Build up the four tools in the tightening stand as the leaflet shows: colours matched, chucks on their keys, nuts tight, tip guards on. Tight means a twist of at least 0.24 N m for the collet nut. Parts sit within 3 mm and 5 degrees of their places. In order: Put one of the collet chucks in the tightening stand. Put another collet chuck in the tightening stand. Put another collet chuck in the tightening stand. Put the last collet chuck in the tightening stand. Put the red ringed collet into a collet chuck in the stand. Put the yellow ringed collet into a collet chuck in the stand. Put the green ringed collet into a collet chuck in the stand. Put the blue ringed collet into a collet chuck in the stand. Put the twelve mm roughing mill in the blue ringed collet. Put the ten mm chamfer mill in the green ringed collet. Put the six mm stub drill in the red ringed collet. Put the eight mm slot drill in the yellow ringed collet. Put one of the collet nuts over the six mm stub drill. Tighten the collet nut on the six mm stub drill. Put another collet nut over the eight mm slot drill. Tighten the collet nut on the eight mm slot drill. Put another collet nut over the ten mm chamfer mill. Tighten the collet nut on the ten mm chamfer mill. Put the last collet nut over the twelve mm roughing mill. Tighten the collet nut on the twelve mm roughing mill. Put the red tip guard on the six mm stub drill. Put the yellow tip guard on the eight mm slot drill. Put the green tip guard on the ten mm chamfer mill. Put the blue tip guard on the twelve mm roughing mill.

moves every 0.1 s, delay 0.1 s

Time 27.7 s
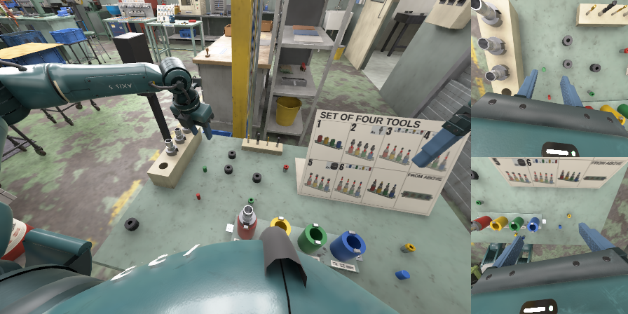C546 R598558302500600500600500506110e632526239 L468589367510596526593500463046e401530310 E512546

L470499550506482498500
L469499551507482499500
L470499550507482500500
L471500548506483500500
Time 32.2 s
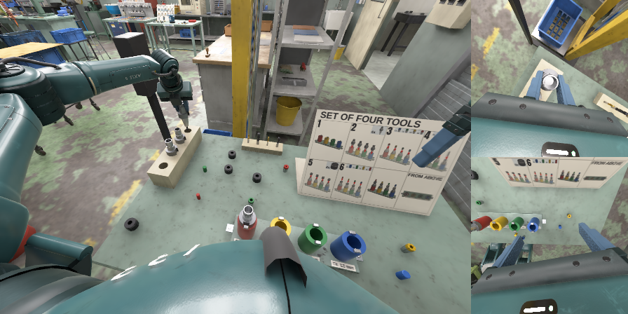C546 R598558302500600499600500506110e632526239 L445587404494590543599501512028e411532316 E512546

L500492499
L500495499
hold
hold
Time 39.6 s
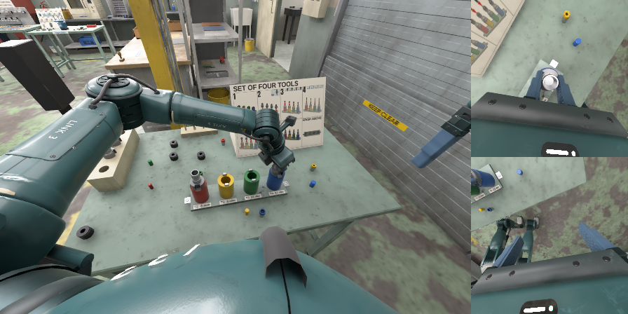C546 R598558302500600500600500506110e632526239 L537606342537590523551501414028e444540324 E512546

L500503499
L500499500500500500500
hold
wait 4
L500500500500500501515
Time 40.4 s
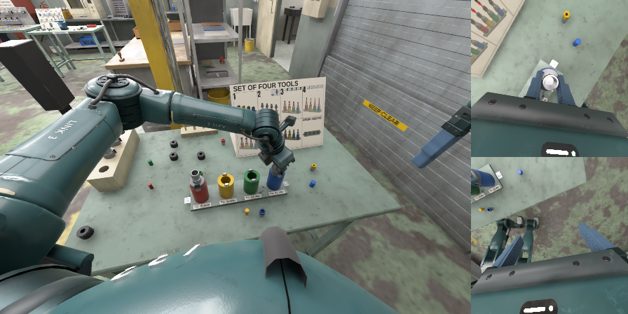C546 R598558302500600499600501506110e632526239 L537606342537590523551501414028e444540324 E512546

L500500500500500501511
hold
hold
hold
hold
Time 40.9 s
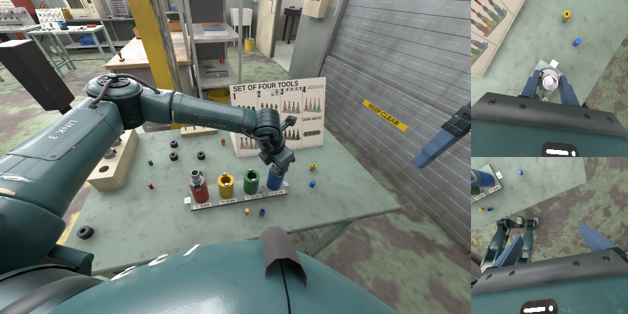C546 R598558302500600500600501506110e632526239 L537606342536590523551501414039e444540324 E512546

L500492500
L499482500500500500508
L498471500500498500500
L494464501500496501500
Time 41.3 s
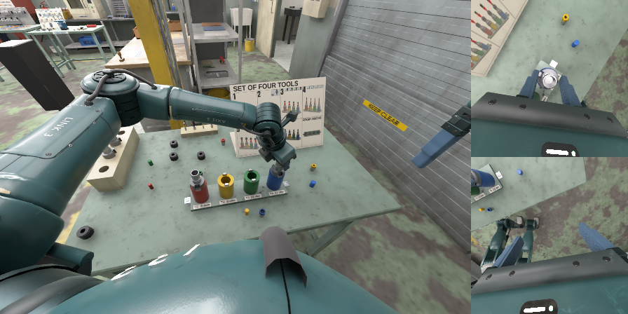C546 R598558302500600500600501506110e632526239 L537599342536590523552501415047e443536324 E512546

L478467504498491502500
L462476507497486503500
L450489509497484503500
L446497509497484503500
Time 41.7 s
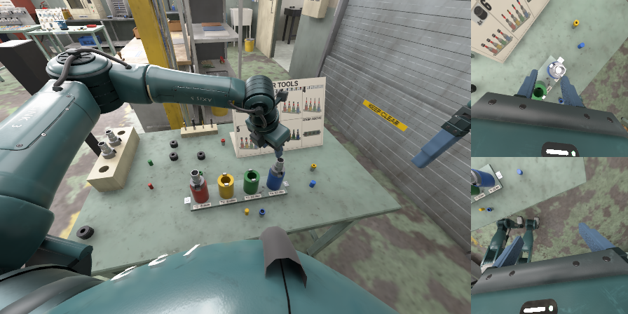C546 R598558302499600500600501506110e632526239 L523588344529592526566501425047e433530323 E512546

L444502509497484503500
L445502509497483503500
L445501509497483503500
L446501508496484503500e465496485
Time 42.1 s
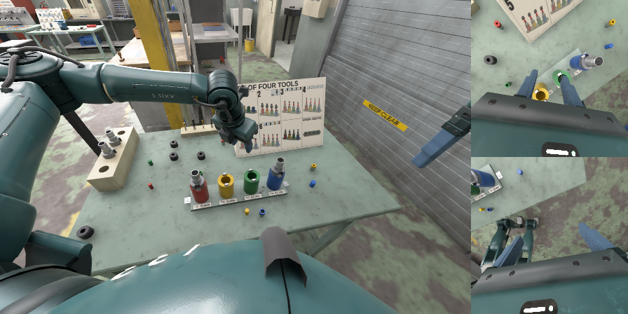C546 R598558302499600500600501506110e632526239 L499588348518594528582501443047e416529318 E512546

L446501507496484503500
L445501506496483502500
L445502507496483502500
L445502508496484502500
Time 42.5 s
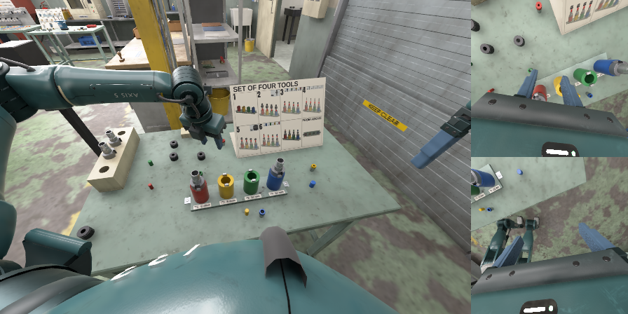C546 R598558302499600500600501506110e632526239 L472589351508596525595501468047e401530309 E512546

L445501508496484501500
L444501508495483501500
L445500508495483501500
L447500508496484501500e480501479
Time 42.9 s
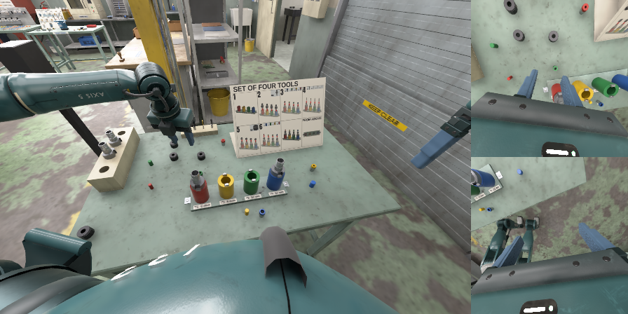C546 R598558302499600500600501506110e632526239 L451590354502598521599500489047e389532300 E512546

L446500507496484501500e482501479
L445500506496483500500e483503479
L445500507496483500500
L446500508496484500500
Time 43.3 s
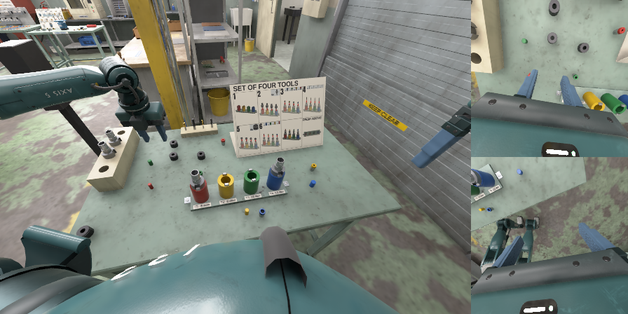C546 R598558302499600500600501506110e632526239 L425589357498599514599500517047e382533291 E512546

L446501507496484500500
L446501506496483499500
L446501506496483499500
L447501506496484499500
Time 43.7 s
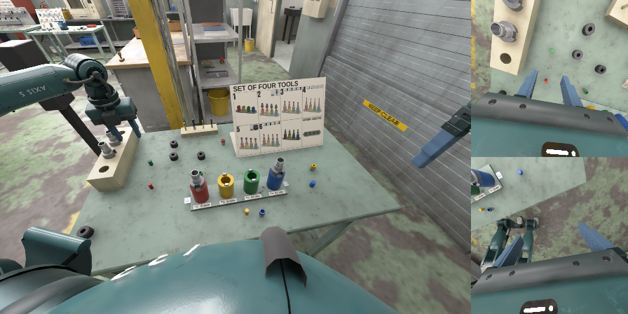C546 R598558302500600500600501506110e632526239 L404590360497600508593500538047e378535286 E512546

L449502507496485498500
L453503507497485498500
L460505506498487499500
L468507505498490500500e504498505
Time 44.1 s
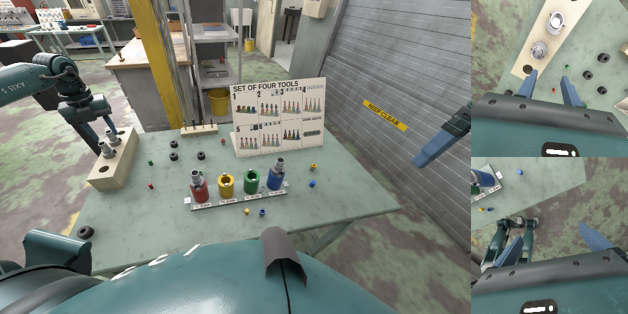C546 R598558302500600500600501506110e632526239 L384591362499600502582500557047e378536286 E512546

L478509504499492500500
L487509504499494499500
L493509502499496500500
L497507501500498500500
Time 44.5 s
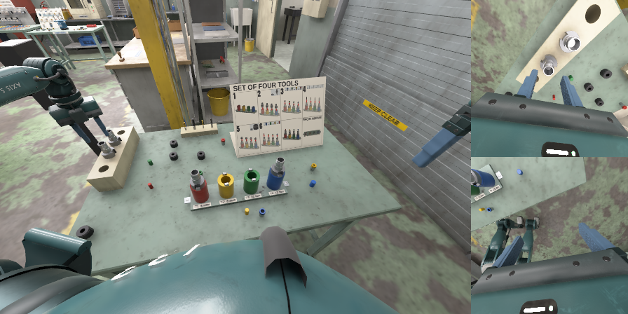C546 R598558302500600500600501506110e632526239 L377595363500600500577500564047e380535288 E512546

L500504500500499500500
hold
L500500500
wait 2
L501507499
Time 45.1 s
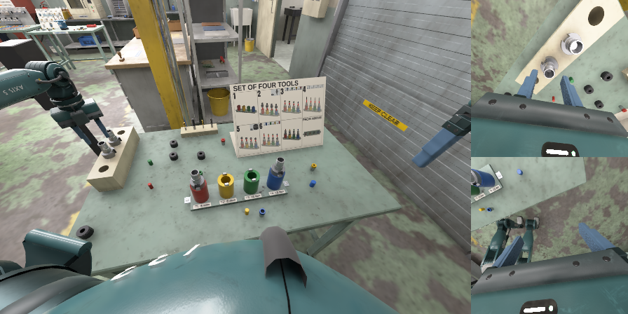C546 R598558302500600500600501506110e632526239 L377596363500600500576500565047e380535288 E512546

L501515499
L500520499
L500521500
L500519500
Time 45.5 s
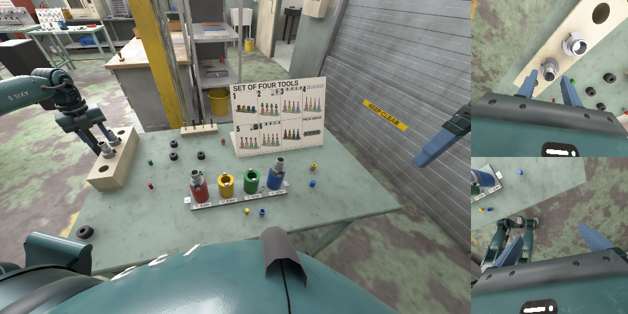C546 R598558302500600500600501506110e632526239 L377602363500600500576500565047e380537289 E512546

L500515500
L500511500
L500508499
hold
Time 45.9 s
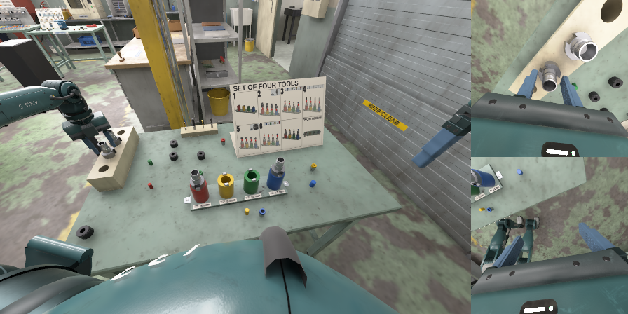C546 R598558302500600500600501506110e632526239 L377608363500600500576500565047e380539289 E512546

hold
L500500500
L500500500500500500472
hold
hold
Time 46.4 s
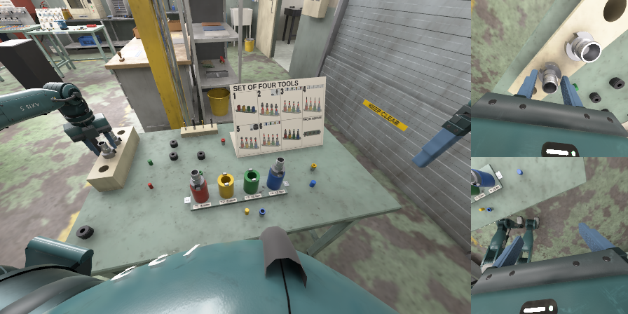C546 R598558302500600500600501506110e632526239 L377609363500600500576500565036e380539289 E512546

hold
hold
hold
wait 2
L500493500
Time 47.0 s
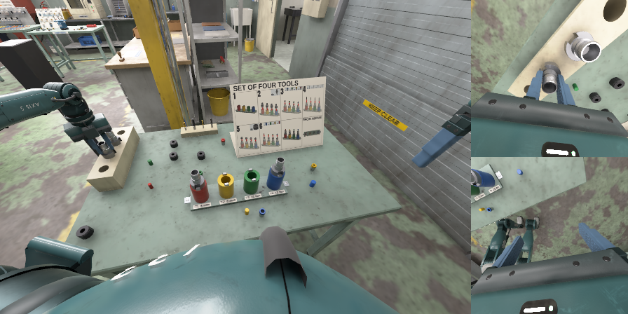C546 R598558302500600500600501506110e632526239 L377609363500600500576500565027e380539289 E512546

L500484500
L500474500
L500470500
L500468500
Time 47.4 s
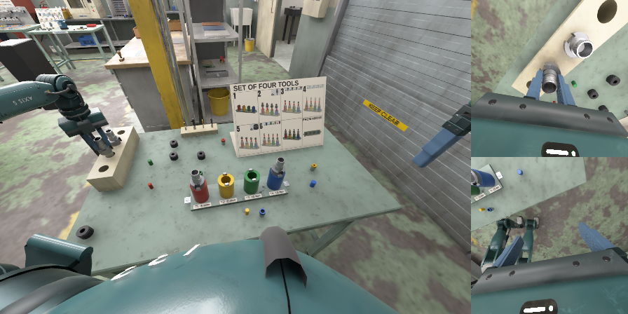C546 R598558302500600499600500506110e632526239 L377600363500600500576500565027e380537288 E512546

L501469500
L503468500500502500500
L507467499500505500500
L521470495501511500500
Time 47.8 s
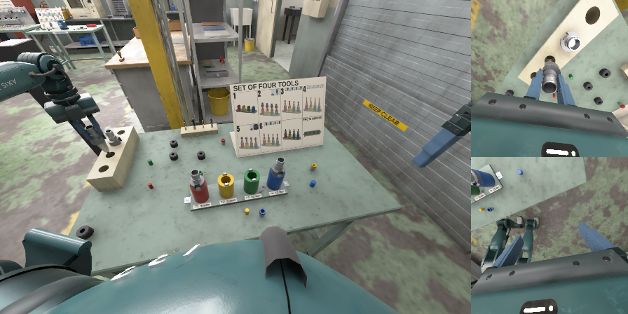C546 R598558302500600499600500506110e632526239 L380586362500600500579500561027e380534287 E512546

L536476489501515500500e495493492
L547483486500518500500e497494494
L553488485500519500500e499496498
L553492485499519500500e501498501
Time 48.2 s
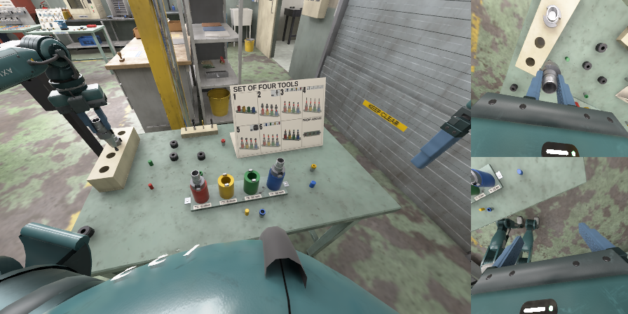C546 R598558302500600499600501506110e632526239 L400580357499600501593500538027e378533285 E512546

L552491486499518499500e503496504
L552492485500518499500e505495507
L552491485500519500500
L553491486500519500500
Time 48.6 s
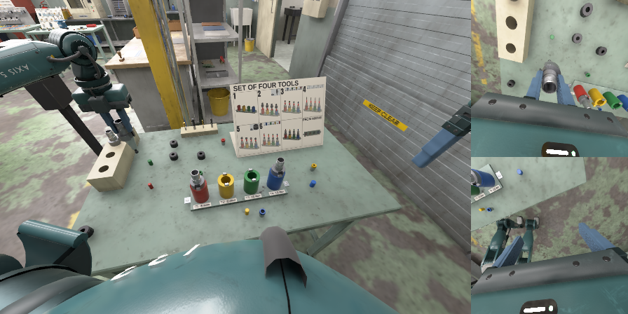C546 R598558302500600499600500506110e632526239 L419577351500600500599500514027e380530287 E512546

L553491487500519500500
L553492486500519500500
L553492486500519500500
L552492485499518500500e520489521
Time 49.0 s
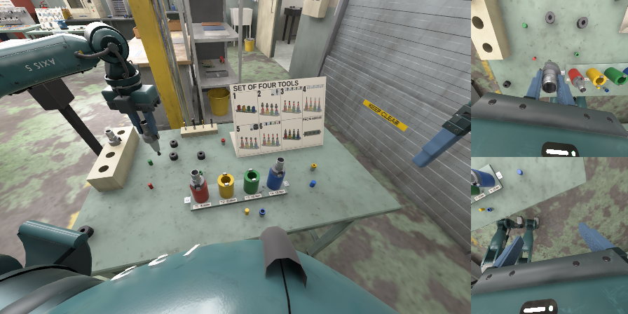C546 R598558302500600499600500506110e632526239 L442575346499600501599501486027e386528296 E512546

L552491484499518499500e523488522
L551492484500519499500e525488522
L551493485500519500500e529489523
L551492486500519500500e533490523
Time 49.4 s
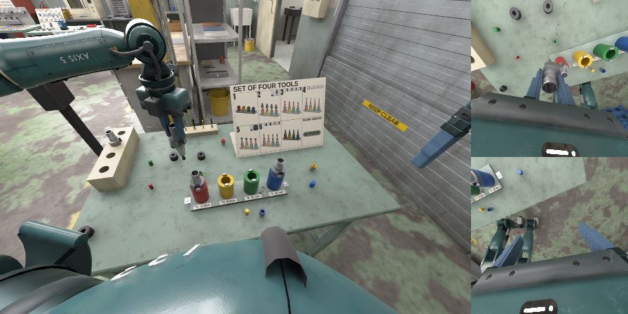C546 R598558302500600499600500506110e632526239 L464573339500600500591500459027e397523305 E512546

L552492486500518500500e535490522
L550496486500518500500e536492520
L546503487500517499500e535496518
L535512490500514499500e527502513
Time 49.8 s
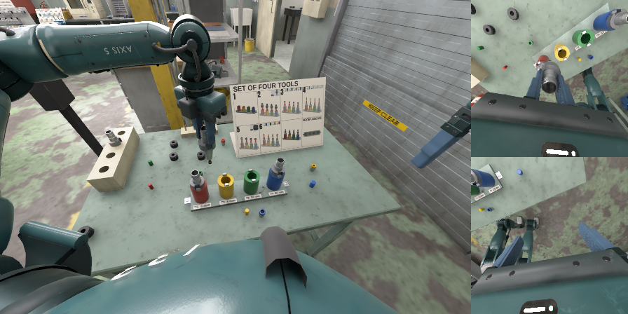C546 R598558302500600499600500506110e632526239 L485572334500600500577500437027e413520314 E512546

L522517494500512500500e518506509
L511519497500509500500e509509506
L505516499500507500500e503507503
L501512499500504500500
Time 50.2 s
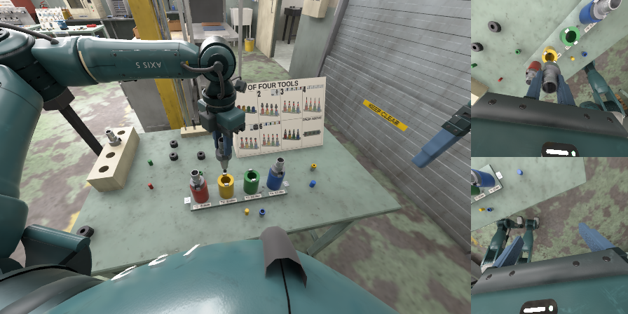C546 R598558302500600500600500506110e632526239 L492580332500600500567500426027e418523317 E512546

L499507499500502500500
hold
hold
hold
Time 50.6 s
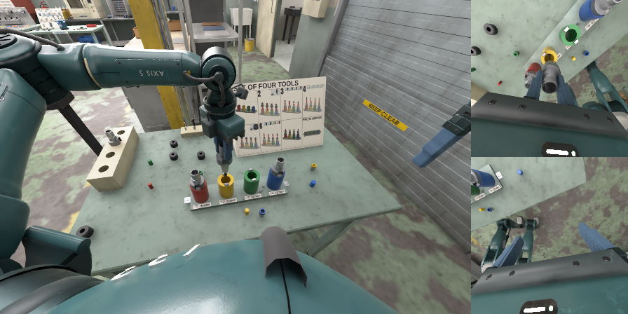C546 R598558302500600500600501506110e632526239 L492582332500600500566500425027e418524317 E512546

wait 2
L500505500
L501512501500500501500
L500519500
L501522500
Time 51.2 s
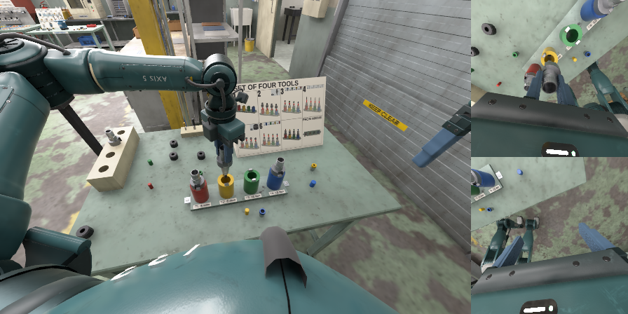C546 R598558302500600499600501506110e632526239 L492587332499600500566500425027e419526318 E512546

L500525499
L500524499
L500522500
L500519500
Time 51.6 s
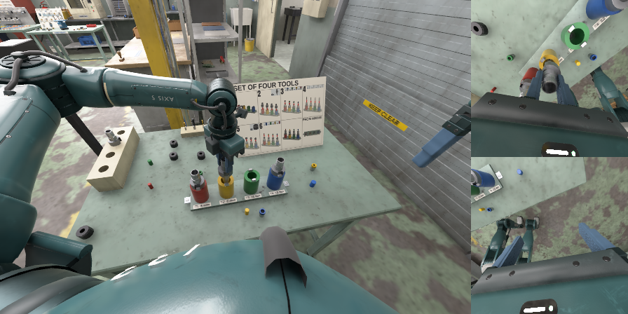C546 R598558302500600499600501506110e632526239 L492598332499600500566500425027e419532319 E512546

L500515500
L500510500
L500507500
L500505500
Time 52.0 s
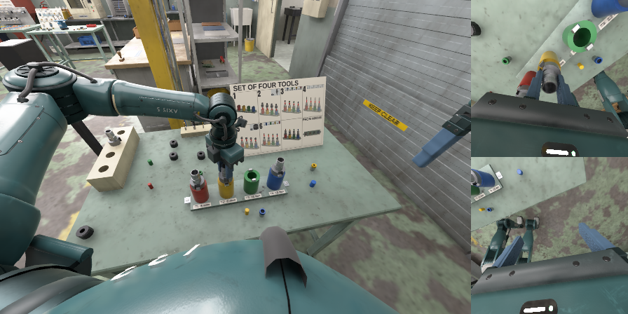C546 R598558302500600499600501506110e632526239 L492604332499600500566500425027e420535320 E512546

L500504500e504499501
L501504499
L501502500
L501502500
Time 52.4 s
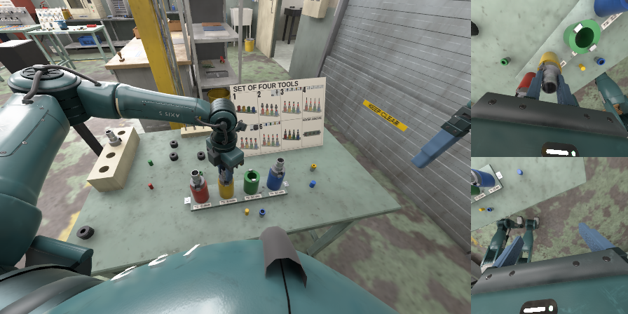C546 R598558302500600500600500506110e632526239 L492606332499600500566501425027e420535320 E512546

hold
hold
hold
L500498500
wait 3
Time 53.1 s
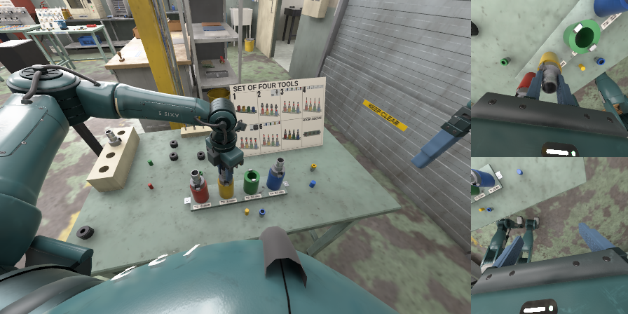C546 R598558302500600499600501506110e632526239 L492606332499600500566500425027e420535320 E512546

L501500500500500500515
L501500500500500500511
hold
hold
hold
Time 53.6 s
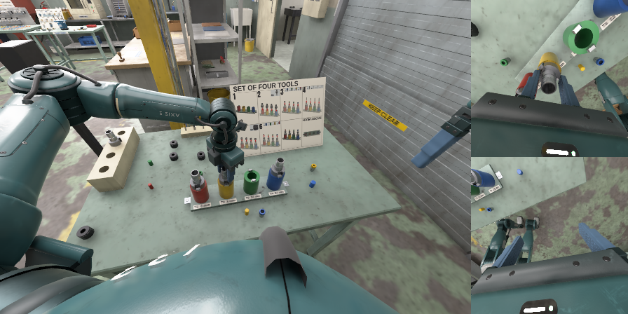C546 R598558302500600500600500506110e632526239 L492606332499600500566500425038e420535320 E512546

hold
L499494500
L499485499500500500508
L498471500500498500500
L494463503500495500500
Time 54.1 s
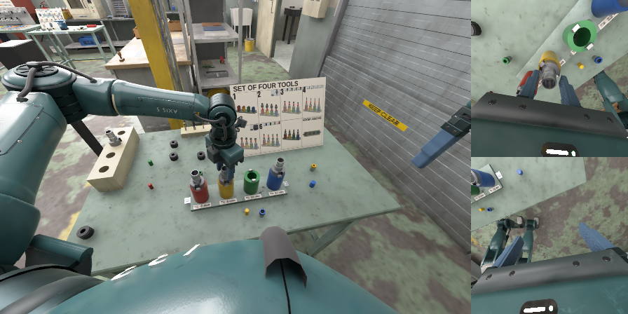C546 R598558302500600499600501506110e632526239 L491600332499600500567500425046e419533319 E512546

L479469511501490499500
L463480518502485498500
L453491521503482498500
L450497522503481498500e460500476
